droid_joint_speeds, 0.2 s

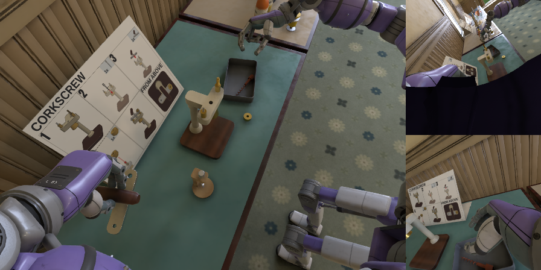R joints 61 70 -22 97 -69 49 -155, 552 -275 145, 0 81 -58, 100 -3 -5, 35, tips 14 22 125, 24 71 125, 7 72 125, -10 40 66. L joints 128 49 -48 61 102 -108 -48, 561 321 322, 0 0 -100, -35 94 0, 16, tips 15 -31 124, 23 -62 125, 7 -62 125, -10 -43 56. Torso joints 304. Camera 375 329 702, 25 -40 -88, -87 -48 -3

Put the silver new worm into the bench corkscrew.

[0.67, 0.16, -0.32, 0.68, -0.94, 0.26, 1.02, 0.64, 0.000, 0.000, 0.000, 0.000, 0.000, 0.000, 0.000, 0.000, 0.000, 0.000, 0.000, 0.000, 0.00, 0.00, 0.00, -0.01, 0.00, 0.00, 0.00, 0.99, 0.000, 0.000, 0.000, 0.000, 0.000, 0.000, 0.000, 0.000, 0.000, 0.000, 0.000, 0.000, 0.000]
